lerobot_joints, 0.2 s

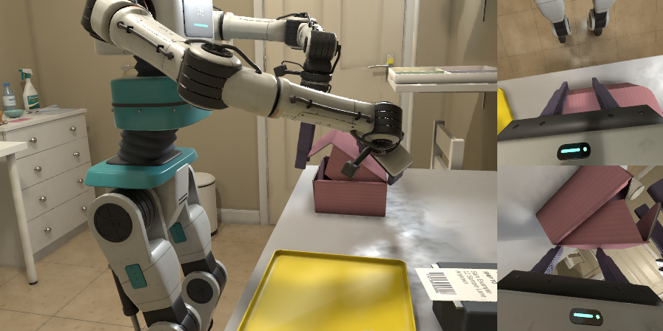R joints 64 34 -82 60 139 -56 -43, 565 -58 101, 3 87 -50, -66 39 64, 83. L joints 84 3 -96 82 93 -85 76, 396 -47 105, -15 1 -99, 3 100 0, 60. Torso joints 391. Base. Camera 508 -1043 361, -23 94 -26, 97 23 -4
{"right_j1.pos": 64.2, "right_j2.pos": 33.6, "right_j3.pos": -82.5, "right_j4.pos": 60.3, "right_j5.pos": 139.4, "right_j6.pos": -56.3, "right_j7.pos": -43.2, "right_grip.pos": 65, "left_j1.pos": 83.8, "left_j2.pos": 3.3, "left_j3.pos": -96.0, "left_j4.pos": 81.6, "left_j5.pos": 93.3, "left_j6.pos": -85.0, "left_j7.pos": 76.1, "left_grip.pos": 47, "t1.pos": 391.1, "forward.pos": 0.0, "left.pos": 0.0, "turn_left.pos": 0.0}

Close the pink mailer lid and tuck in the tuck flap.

{"right_j1.pos": 64.2, "right_j2.pos": 33.7, "right_j3.pos": -82.8, "right_j4.pos": 60.9, "right_j5.pos": 139.4, "right_j6.pos": -56.4, "right_j7.pos": -42.6, "right_grip.pos": 64, "left_j1.pos": 84.0, "left_j2.pos": 3.5, "left_j3.pos": -96.3, "left_j4.pos": 81.8, "left_j5.pos": 92.2, "left_j6.pos": -84.2, "left_j7.pos": 76.7, "left_grip.pos": 47, "t1.pos": 390.5, "forward.pos": -0.1, "left.pos": 0.1, "turn_left.pos": 0.0}
